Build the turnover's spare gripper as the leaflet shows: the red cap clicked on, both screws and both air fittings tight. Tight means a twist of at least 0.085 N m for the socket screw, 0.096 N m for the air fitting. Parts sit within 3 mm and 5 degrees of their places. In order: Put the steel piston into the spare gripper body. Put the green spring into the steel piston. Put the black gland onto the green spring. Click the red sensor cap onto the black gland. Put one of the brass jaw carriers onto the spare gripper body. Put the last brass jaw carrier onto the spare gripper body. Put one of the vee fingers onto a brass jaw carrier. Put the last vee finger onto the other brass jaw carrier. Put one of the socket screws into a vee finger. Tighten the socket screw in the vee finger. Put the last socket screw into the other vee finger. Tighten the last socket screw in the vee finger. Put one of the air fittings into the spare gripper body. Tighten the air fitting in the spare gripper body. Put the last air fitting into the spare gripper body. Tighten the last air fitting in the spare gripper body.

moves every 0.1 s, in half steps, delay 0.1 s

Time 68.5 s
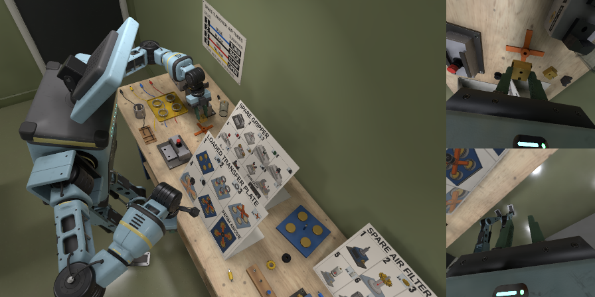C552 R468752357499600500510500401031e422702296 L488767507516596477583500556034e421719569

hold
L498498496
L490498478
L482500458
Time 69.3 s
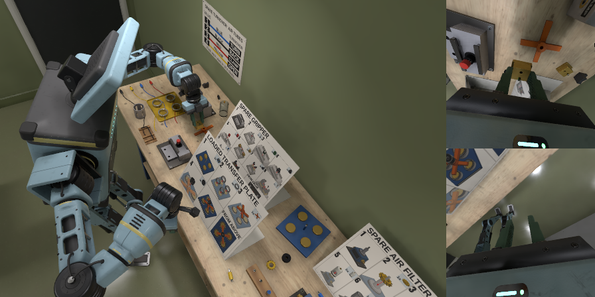C552 R468752357499600500510500401031e422702296 L483767490516596477584499555034e429722564

L457500392498504502500e559506447
L459500394
L465500408500502500500
L471504426500502500500
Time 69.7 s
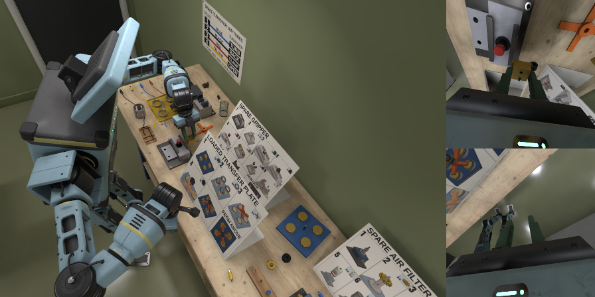C552 R468753357499600500510500401031e422703296 L474767467514596476585500553034e442724551

L481510450
L490516474
L496512490
L498504498
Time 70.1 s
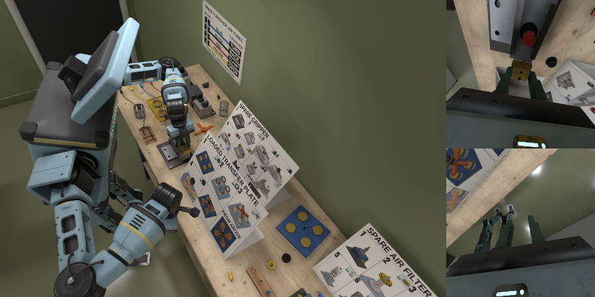C552 R468753357499600500510500401031e422703296 L470770458514596476585500552034e445726546

hold
hold
L502500500500494500500
L502502498500486500500
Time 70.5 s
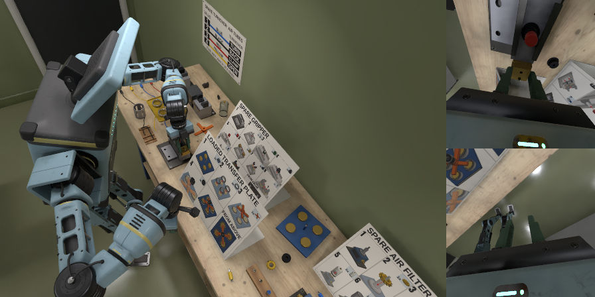C552 R468752357499600500510500401031e422703296 L470770458514596476585500552034e445726546

L502506498500480500500
L502508498500476500500
L502514498500482500500
L500520498500492500500
